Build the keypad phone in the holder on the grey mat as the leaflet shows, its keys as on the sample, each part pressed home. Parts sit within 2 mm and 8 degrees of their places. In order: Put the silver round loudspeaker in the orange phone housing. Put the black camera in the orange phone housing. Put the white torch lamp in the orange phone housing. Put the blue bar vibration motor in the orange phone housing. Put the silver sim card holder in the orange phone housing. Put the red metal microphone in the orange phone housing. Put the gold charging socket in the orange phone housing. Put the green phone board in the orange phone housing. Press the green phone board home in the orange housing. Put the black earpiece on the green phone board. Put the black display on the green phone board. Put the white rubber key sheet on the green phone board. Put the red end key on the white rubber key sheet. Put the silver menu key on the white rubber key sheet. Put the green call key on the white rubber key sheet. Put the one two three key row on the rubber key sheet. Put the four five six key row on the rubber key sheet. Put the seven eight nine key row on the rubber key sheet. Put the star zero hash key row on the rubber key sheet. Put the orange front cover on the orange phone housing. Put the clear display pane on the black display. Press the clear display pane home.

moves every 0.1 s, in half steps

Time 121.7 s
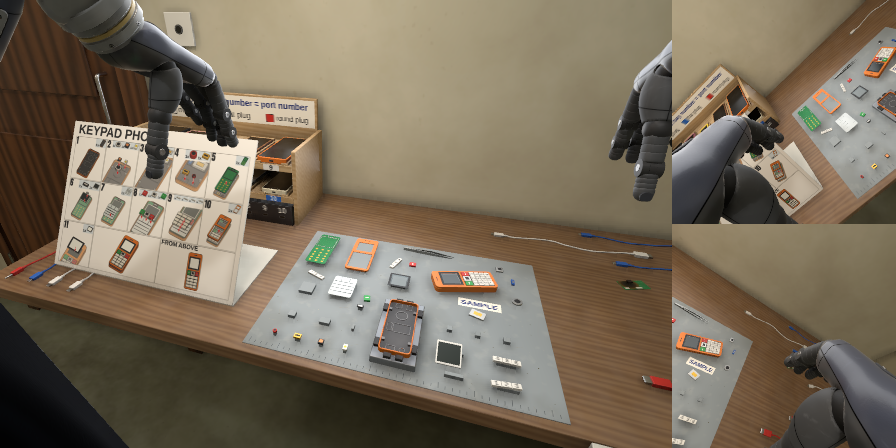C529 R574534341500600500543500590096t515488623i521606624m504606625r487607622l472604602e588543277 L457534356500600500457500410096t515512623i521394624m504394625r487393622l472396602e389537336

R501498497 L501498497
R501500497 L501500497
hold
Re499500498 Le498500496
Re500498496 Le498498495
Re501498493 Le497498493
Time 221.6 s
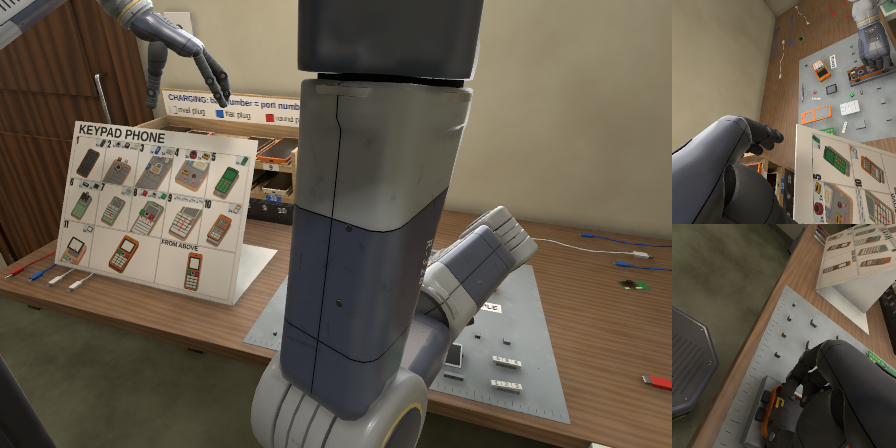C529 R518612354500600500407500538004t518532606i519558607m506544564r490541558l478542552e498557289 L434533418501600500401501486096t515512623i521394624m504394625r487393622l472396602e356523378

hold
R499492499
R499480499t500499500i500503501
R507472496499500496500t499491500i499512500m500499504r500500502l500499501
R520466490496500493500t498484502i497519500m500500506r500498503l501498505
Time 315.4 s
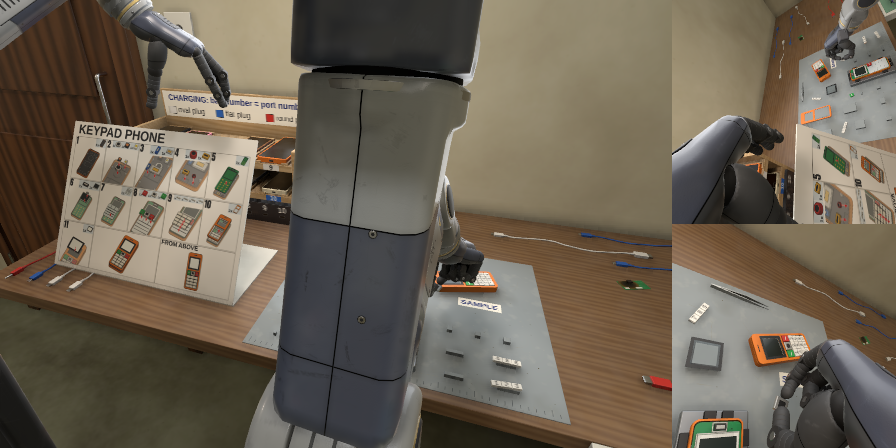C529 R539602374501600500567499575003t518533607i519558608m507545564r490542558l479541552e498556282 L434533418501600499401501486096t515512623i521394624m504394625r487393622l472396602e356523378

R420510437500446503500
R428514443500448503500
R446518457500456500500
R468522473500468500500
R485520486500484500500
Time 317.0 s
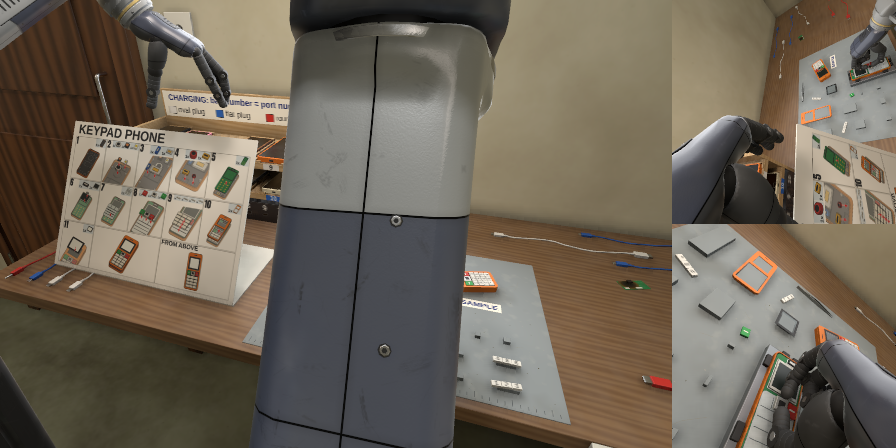C529 R524610363500600500534500594003t518533607i519558608m507545564r490542558l479541552e498546263 L434533418501600500401501486096t515512623i521394624m504394625r487393622l472396602e356523378

R500506497
R501506499t500503498i500497499
Rt500501499i500499499
R500504497t500499500i500501500
Rt500497501i500502500
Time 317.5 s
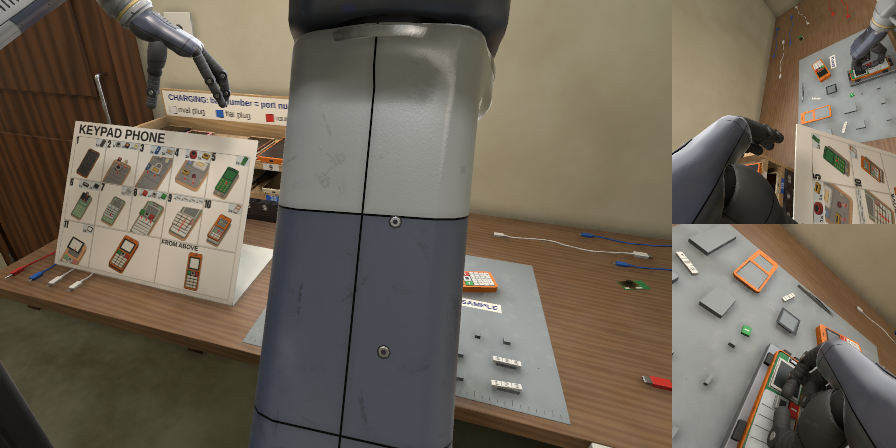C529 R524611363500600501534499594003t517533606i518558608m507545564r490542558l479541552e498546263 L434533418501600500401501486096t515512623i521394624m504394625r487393622l472396602e356523378

Rt500496501i500503500
hold
R500498497t501500500
R499480496
R499464496t500501500i500502501
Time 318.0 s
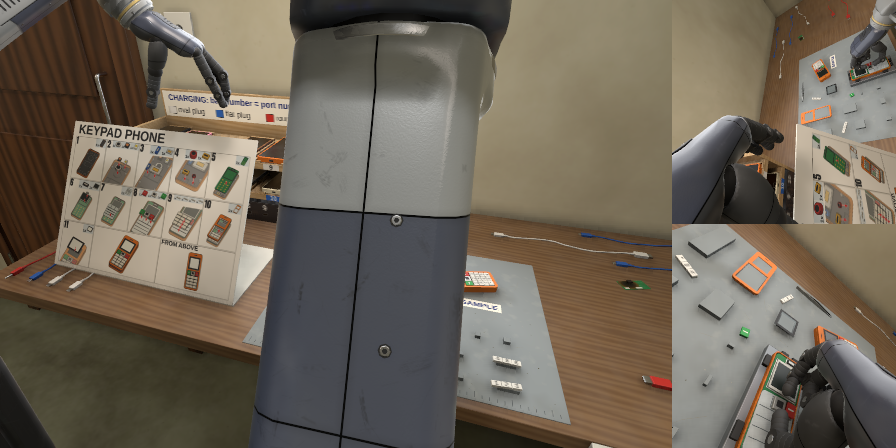C529 R524608363500600501534499594007t518531607i518561608m507545564r490542558l479541552e498546262 L434533418501600500401501486096t515512623i521394624m504394625r487393622l472396602e356523378

R500474497m500499505r500499503l500498502
R500490497m500499507r500497503l501498503
Rt500501499m500499507r500499506l500498506
Ri499500499m500500505
Rm500500503
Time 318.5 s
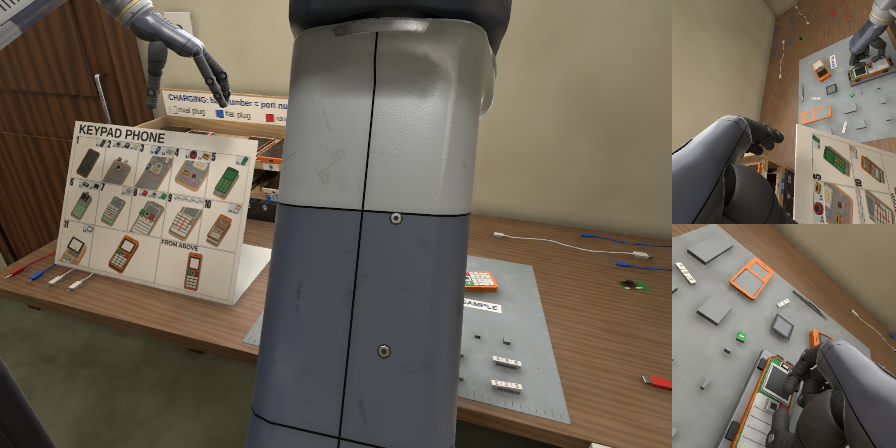C529 R524606363500600500534500594006t518532606i518562608m507543572r490540564l479539558e498546262 L434533418501600500401501486096t515512623i521394624m504394625r487393622l472396602e356523378

Rm500500502r500500502
R500500500l500500501
hold
R501502499m500500501
hold
Rr500500501
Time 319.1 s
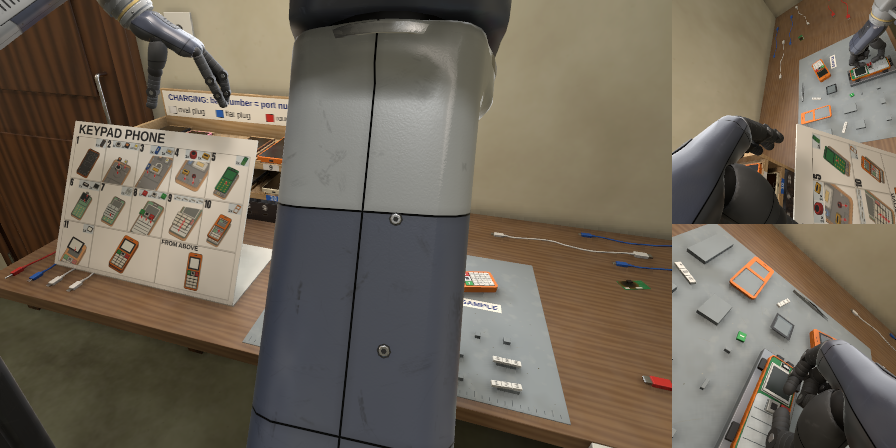C529 R524606363500600500534500594006t518532606i518562608m507543574r491540566l478539559e498546262 L434533418501600500401501486096t515512623i521394624m504394625r487393622l472396602e356523378

hold
R497494505500498500500t500498500i500502500
R490488522500492500500
R480488544500486500500i500501500
R472494562500482500500
R467502574500480500500
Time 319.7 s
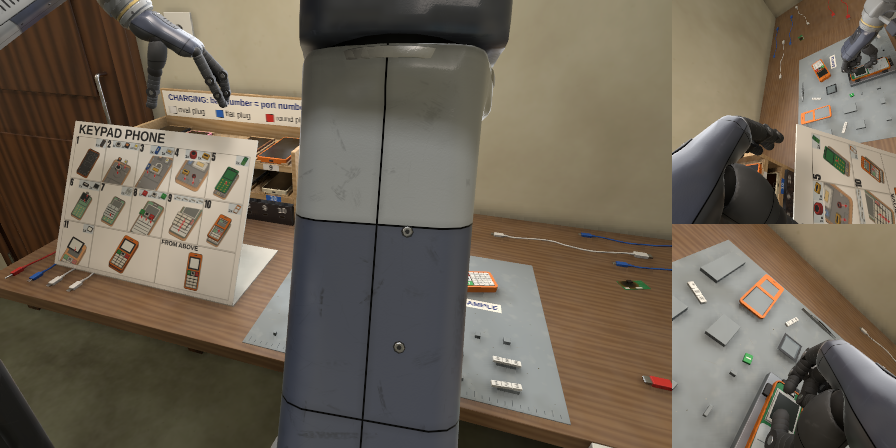C529 R520604372500600500525500597008t518530606i518564608m507543574r491540566l478539559e501551269 L434533418501600500401501486096t515512623i521394624m504394625r487393622l472396602e356523378

R467512577500480500500
R473522564500482500500
R482530540500486500500
R490530519501490501500
R496522504
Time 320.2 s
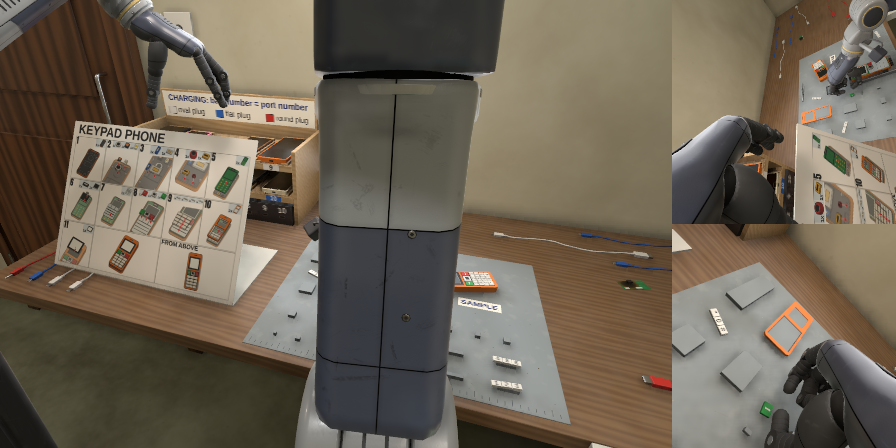C529 R514611387500600499510501600008t518530606i518564608m507543574r491540566l478539559e503556284 L434533418501600500401501486096t515512623i521394624m504394625r487393622l472396602e356523378

R499512496
R502504496
hold
hold
hold
R500512497
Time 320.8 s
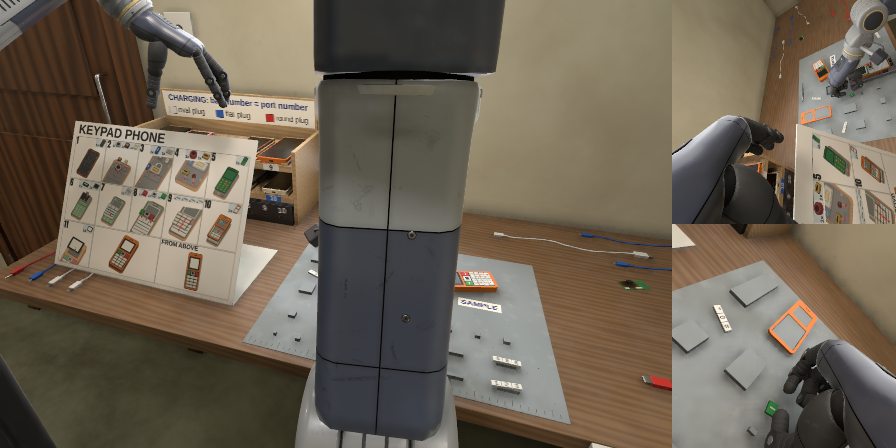C529 R513612387499600500509500600008t518530606i518564608m507543574r491540566l478539559e503556283 L434533418501600500401501486096t515512623i521394624m504394625r487393622l472396602e356523378

R499524496
R497520497
R500510497
R500504497
hold
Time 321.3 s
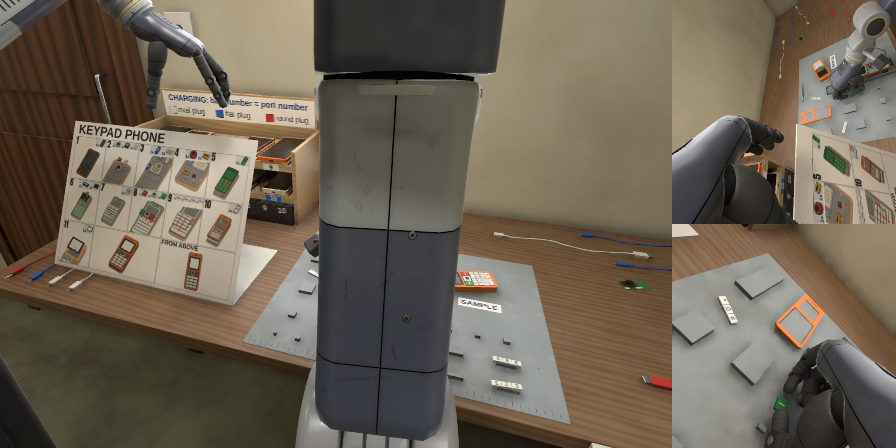C529 R513617387499600500509500600008t518530606i518564608m507543574r491540566l478539559e503556283 L434533418501600500401501486096t515512623i521394624m504394625r487393622l472396602e356523378

hold
R501500499
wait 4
Rt500505500i501495500
hold
hold
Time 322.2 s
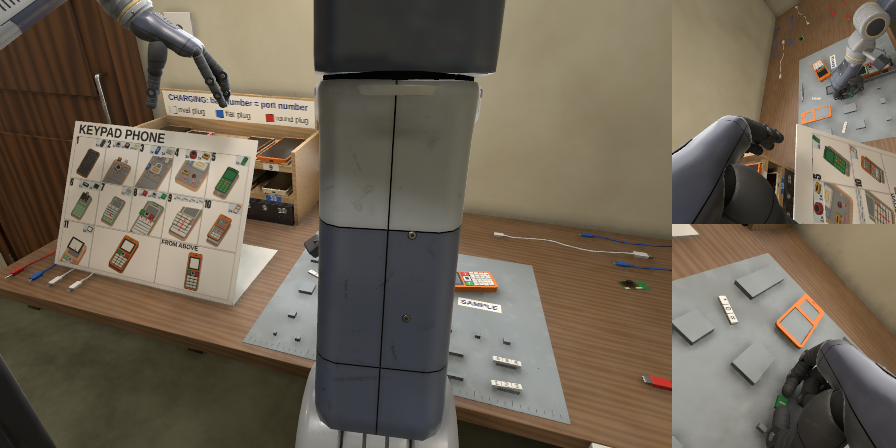C529 R513617387499600500509500600003t518534606i519560608m507543574r491540566l478539559e503556283 L434533418501600500401501486096t515512623i521394624m504394625r487393622l472396602e356523378

Ri500495500
Rt500497500i500499500
R501500499t500500498i500497498m500500498r500501498l500500499
Rt500502498m500500497r500500497l501500497
Rt500504498i500496498m500500497
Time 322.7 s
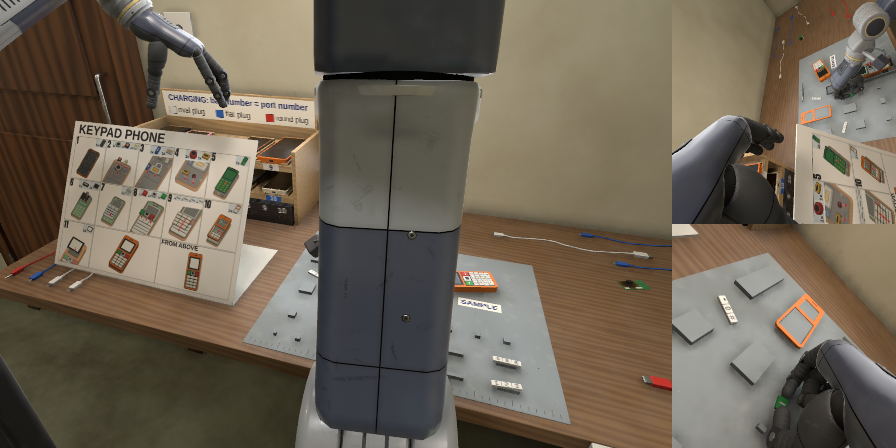C529 R513617387499600500509500600003t518533606i518558607m507543572r491540564l479539558e503556284 L434533418501600500401501486096t515512623i521394624m504394625r487393622l472396602e356523378

Rt500504499m500500497r500500497
Rt500503499m500500497r500500497l501500497
Rm500500497
Rm500500497r499500497
Rm500500497l500501498
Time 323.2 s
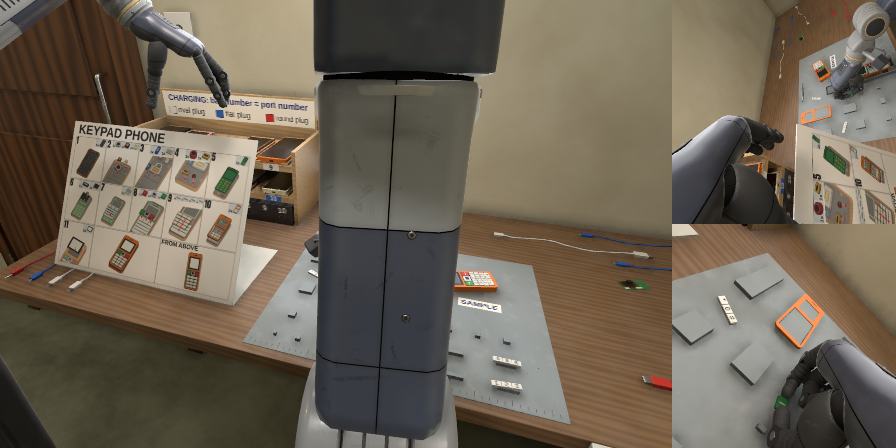C529 R513617387499600500509500600002t518533606i518558608m507544568r490540560l479539554e503556284 L434533418501600500401501486096t515512623i521394624m504394625r487393622l472396602e356523378

R500496497
R500488497m500501498r500501498
R500476494500502500500
R504464489500508500500i501496498m500501499r500501499l500501499
R510456472500512500500
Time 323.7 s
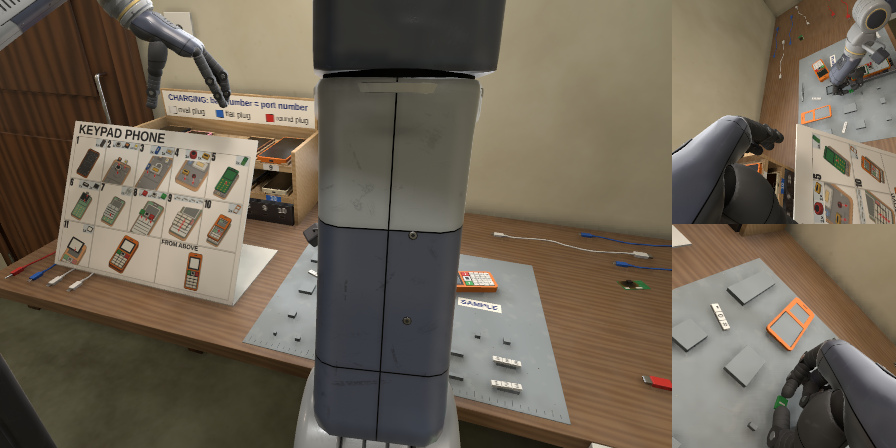C529 R514611385499600500513500599003t518533606i518558608m507545565r490541558l479540552e503556282 L434533418501600499401501486096t515512623i521394624m504394625r487393622l472396602e356523378

R517452450500514500500
R524462428500516500500r500502499
R528478417500516500500
R524498425500516500500e491464436
R519514443500514500500
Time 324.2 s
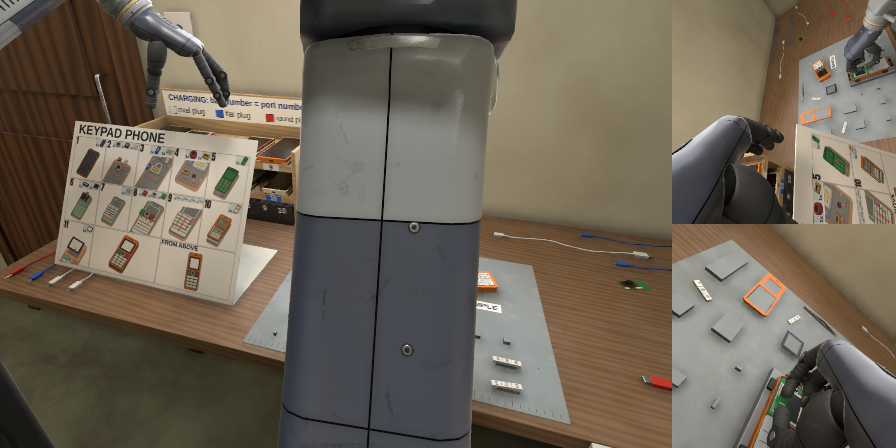C529 R520605366500600500528500596003t518533606i519558608m507545565r490543557l479541552e500548265 L434533417501600500401501486096t515512623i521394624m504394625r487393622l472396602e356523378

R512520468500508500500
R505520488499504499500
R500514497
hold
hold
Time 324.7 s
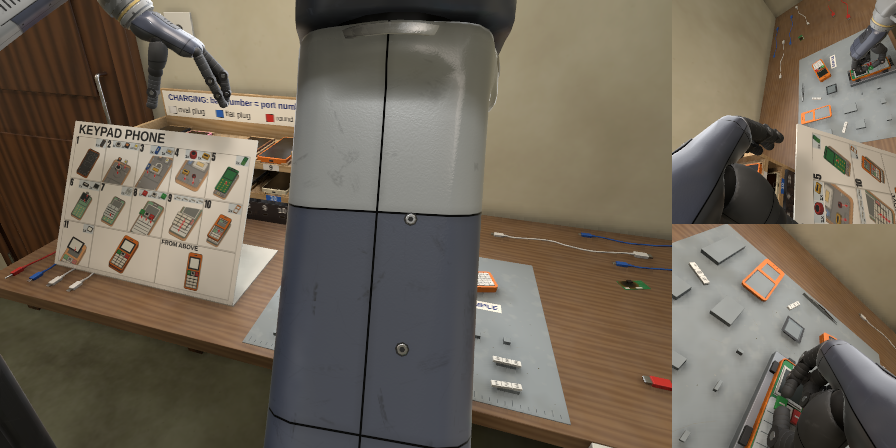C529 R521608364500600500530500595003t518533606i519558608m507545565r490543557l479541552e499546262 L434533418501600499401501486096t515512623i521394624m504394625r487393622l472396602e356523378

hold
R499504499500504500500
R497506500500508500500
R497506500501506501500
R499504499
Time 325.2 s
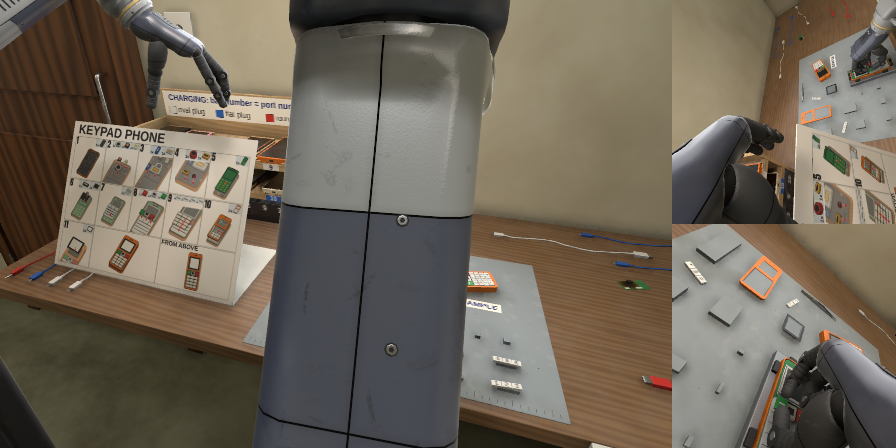C529 R521609364500600500534500594003t518533606i519558608m507545565r490543557l479541552e498546263 L434533418501600500401501486096t515512623i521394624m504394625r487393622l472396602e356523378

R500502497
hold
hold
R500502497
R500506497
R500506497
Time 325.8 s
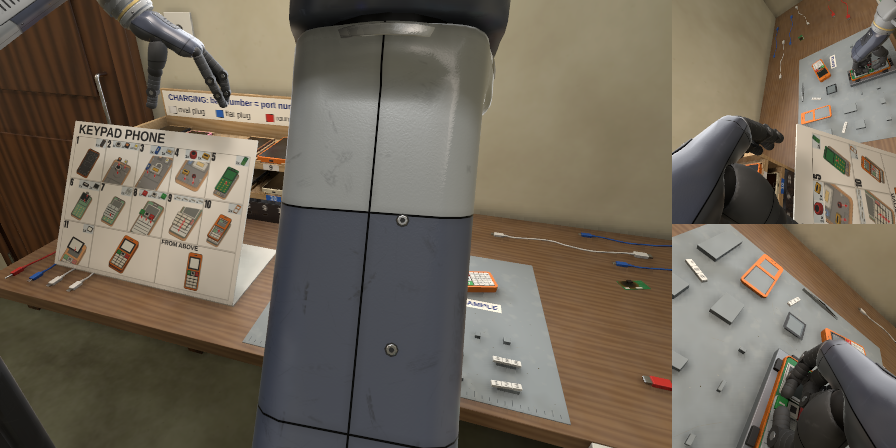C529 R521610364500600500534500594003t518533606i519558608m507545565r490543557l479541552e498546263 L434533418501600500401501486096t515512623i521394624m504394625r487393622l472396602e356523378

R500506497i500497499
Rt500501500i500499500
Rt500499500i500501500
Rt500497501i500502500
Rt500497500i500502500
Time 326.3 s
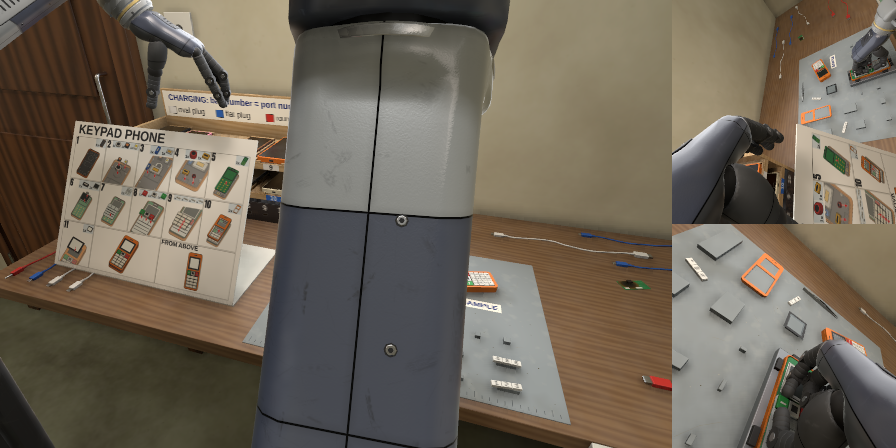C529 R521611364500600500534500594005t517532607i519559607m507545565r490543557l479541552e498546263 L434533418501600500401501486096t515512623i521394624m504394625r487393622l472396602e356523378

hold
R500498497t501500500i500502501
R500482497t500501500
R500466497
R500474497i500502500m500499504r500498503l500499502
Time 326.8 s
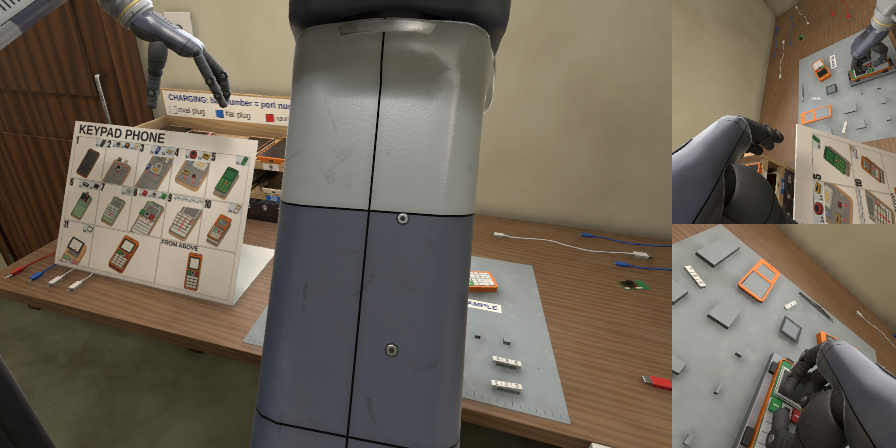C529 R521606364500600500534500594006t518532606i519561608m507545565r490543557l479541552e498546262 L434533418501600500401501486096t515512623i521394624m504394625r487393622l472396602e356523378

Ri499501500m500500506r500498504l501498503
R499498499m499499507r500499504l500499505
Rm499500505r500500503
R503498497500498500500t500496501i500504500r500500502l500500503
R510492491500482500500t499489501i498512500m500500502r500500502
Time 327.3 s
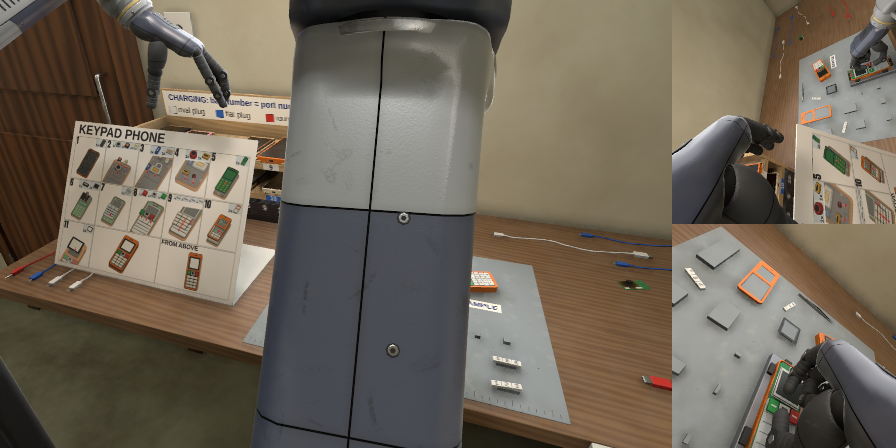C529 R521606363500600500532500595009t517530607i518564608m506544573r490541563l478539558e498546262 L434533418501600500401501486096t515512623i521394624m504394625r487393622l472396602e356523378

R519486483500464500500t498487501i498514499r500500502l500500502
R533486474500450500500r500500502l500500502
R546490467500444500500t498494500r500500502
R552494465500440500500i500502500
R553496466500438500500t500499499r500499501
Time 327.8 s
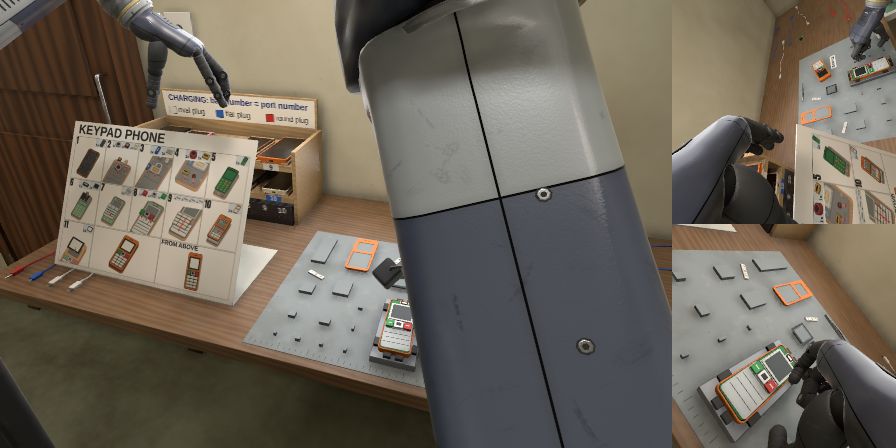C529 R532603356500600499482501598029t515517607i516577607m506544574r490541565l478539560e518541257 L434533417501600500401501486096t515512623i521394624m504394625r487393622l472396602e356523378

R553496466501438501500
R552500468501440501500
R552502468503440500500t501500500
R550502466501438499500
R549506465500438500500
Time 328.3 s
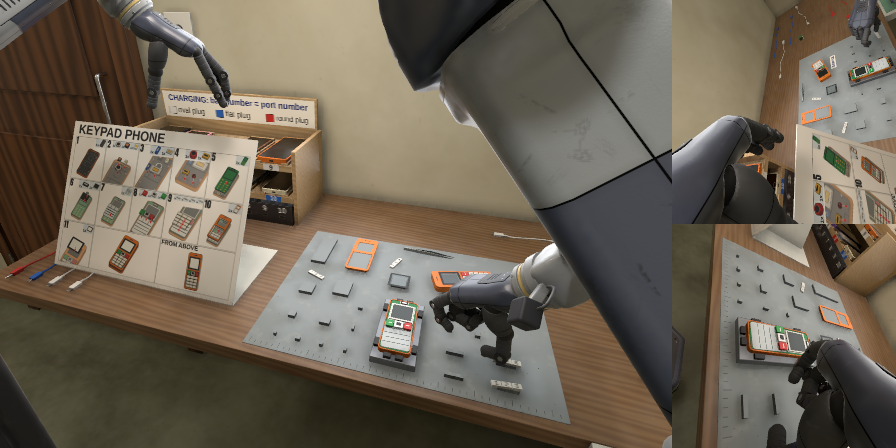C529 R546604347500600500430500572028t516517607i516577607m506544574r490540566l478539560e539534260 L434533418501600500401501486096t515512623i521394624m504394625r487393622l472396602e356523378

R549510465500440500500
R549516465500440500500
R544520469500440500500
R533522476500446500500
R521524484500456500500
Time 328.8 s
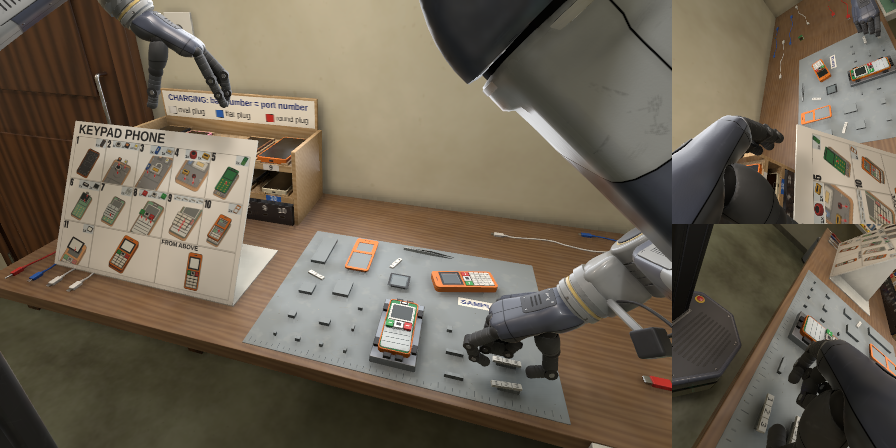C529 R557609339499600500403500525029t516517607i516577607m506544574r490540566l478539560e554530271 L434533418501600500401501486096t515512623i521394624m504394625r487393622l472396602e356523378

R508520491500476500500
R500514494
hold
hold
R499500499
hold
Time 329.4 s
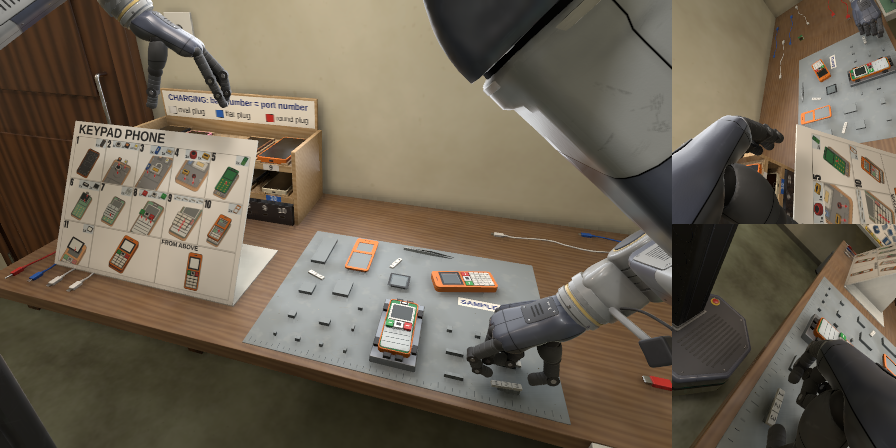C529 R558612338500600500402500519029t516517607i516577607m506544574r490540566l478539560e556530274 L434533417501600500401501486096t515512623i521394624m504394625r487393622l472396602e356523378

hold
R499508499
R496518498
R496516498
R499508499
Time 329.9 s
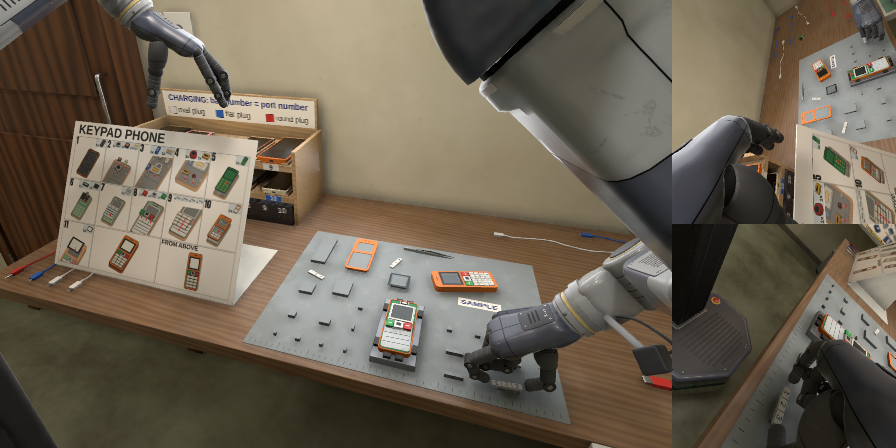C529 R557615338500600500402500519029t516517607i516577607m506544574r490540566l478539560e556531275 L434533418501600500401501486096t515512623i521394624m504394625r487393622l472396602e356523378

hold
R499500499
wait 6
Rt500506499i500495500
hold
Rt500505500
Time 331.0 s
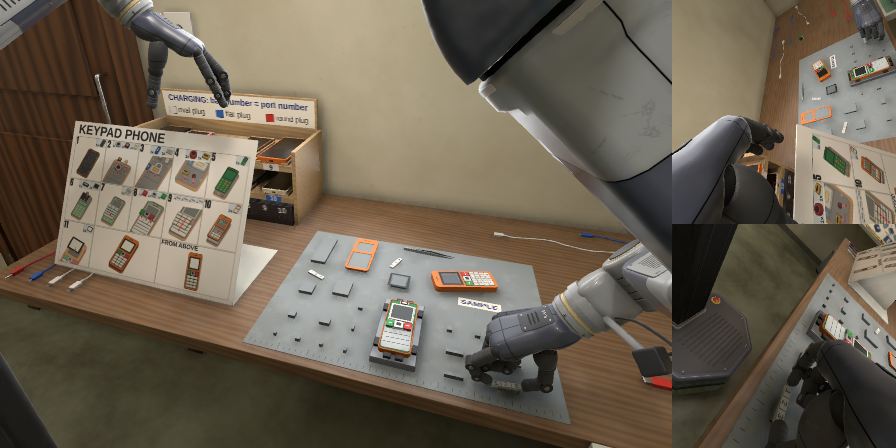C529 R557615338500600500402500519022t516522606i516573607m506544574r490540566l478539560e556531275 L434533418501600500401501486096t515512623i521394624m504394625r487393622l472396602e356523378

Ri501495500
Rt500498500i500499500
Rt500500499i500497499m500500498r500501498l501500498
Rt500502499i500497499m500500497r500500497
Rt501504499i501496499m500500497l501500497
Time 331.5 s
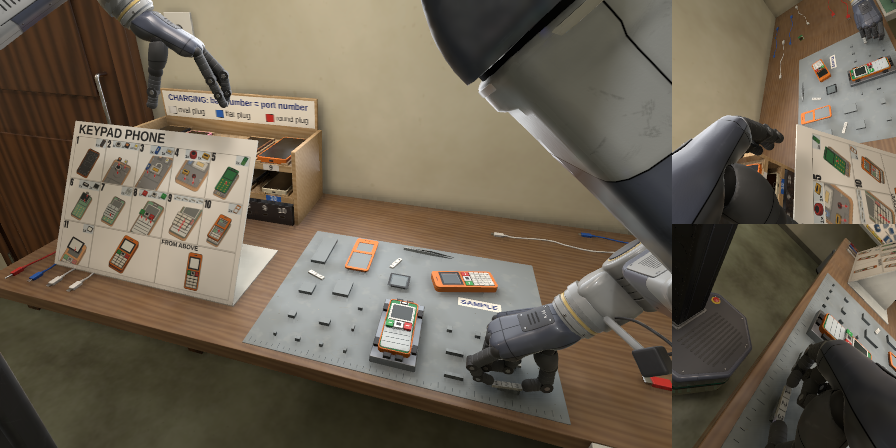C529 R558615338500600500402500519022t516521606i517572607m506544572r490540564l479539558e556531275 L434533418501600500401501486096t515512623i521394624m504394625r487393622l472396602e356523378

Ri501495499m500500497r500500497
Rt500504499m500500497r500500497l500500497
Rm500500497
R499494499m500500497r500500497l500500498
R497488500m500500497l500501498
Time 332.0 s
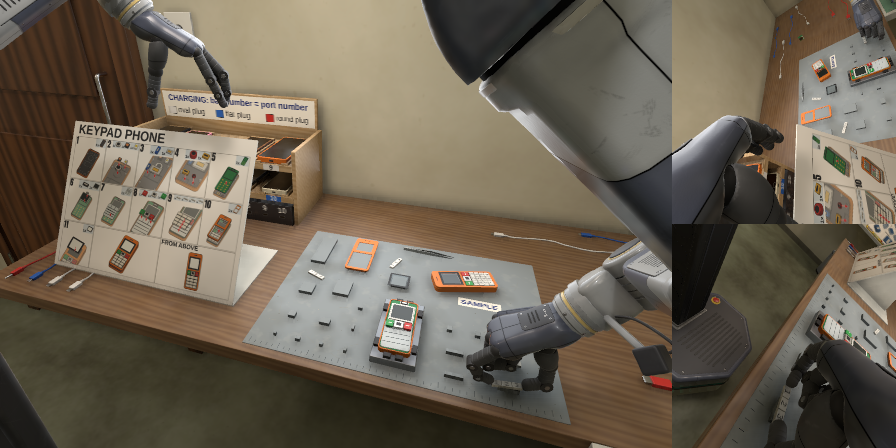C529 R557614338500600500402500519022t517521607i517572608m506544567r491540560l479539554e556531275 L434533418501600500401501486096t515512623i521394624m504394625r487393622l472396602e356523378

R494476502
R485462508500502500500m500501498r499501499e508484488
R465456518500504500500
R437458532500506500500l500501499
R421468543500506500500r500501499
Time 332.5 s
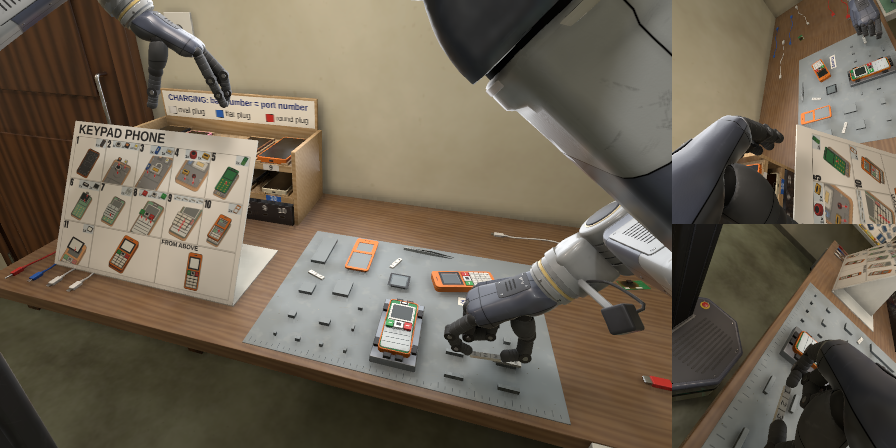C529 R547604344500600500403500522023t517521607i517572608m506545565r490541558l478541553e556529272 L434533417501600500401501486096t515512623i521394624m504394625r487393622l472396602e356523378

R415478551500506500500
R413490556500506500500
R412500554500506500500
R422512545500506500500e492524534
R441522533
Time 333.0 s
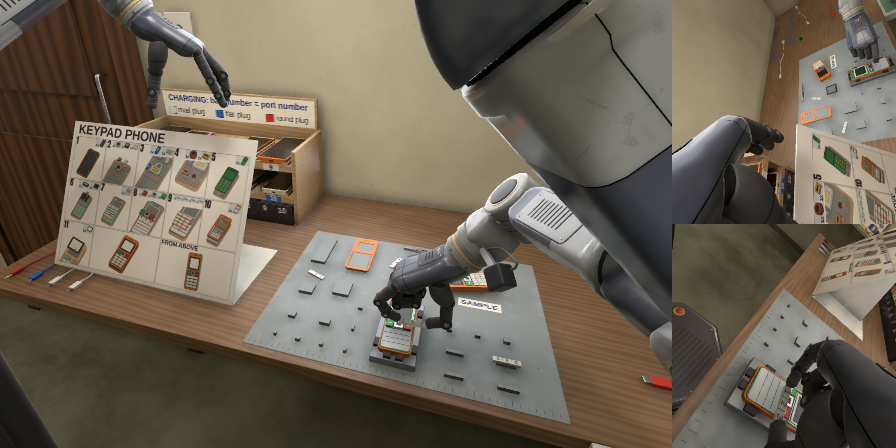C529 R525604358500600499404500528023t517521607i517572608m506545565r490542558l478541552e554535280 L434533418501600500401501486096t515512623i521394624m504394625r487393622l472396602e356523378

R465524518503502500500
R486520505503502500500
R499512499
hold
hold
hold
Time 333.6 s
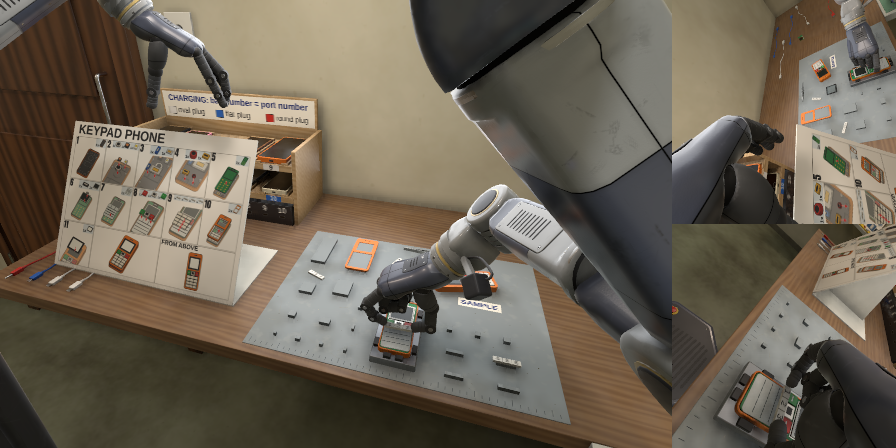C529 R522608360500600500404500529023t517521607i517572608m506545565r490542558l478541552e552538282 L434533418501600500401501486096t515512623i521394624m504394625r487393622l472396602e356523378

R499504499
R499508499
R500506497
R500502497
hold
hold
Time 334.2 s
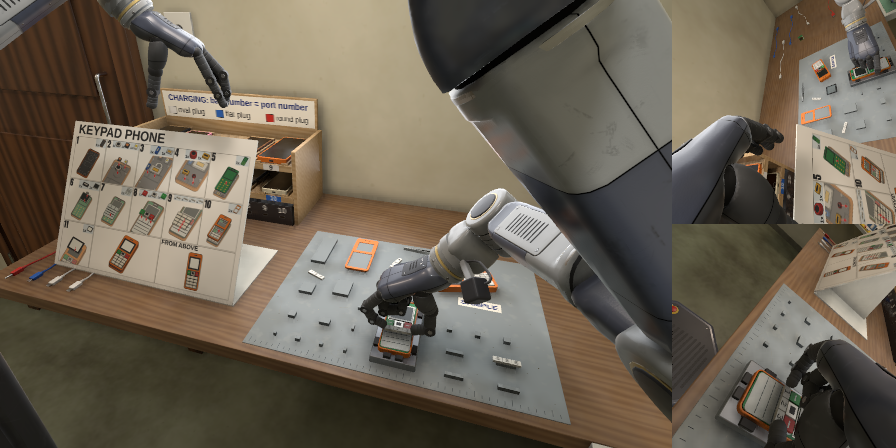C529 R522610360500600500404500529023t517521607i517572608m506545565r490542558l478541552e551539282 L434533418501600500401501486096t515512623i521394624m504394625r487393622l472396602e356523378

R499502499
R497506500
R499506501
R500506500t500503499i500496499r500501500
Rt500501500i500499500r500501500
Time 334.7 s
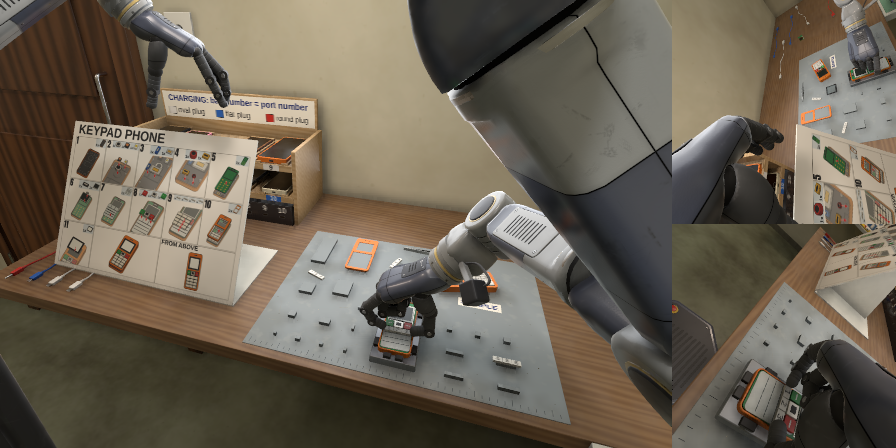C529 R522611360500600500404500529023t517521607i517572608m506545565r490542558l478541552e551539282 L434533417501600500401501486096t515512623i521394624m504394625r487393622l472396602e356523378

Rt500499500i500501500r500499500
Rt500498500i500502500r500499500
Rt498497500i500503500
hold
R499496499t500498500
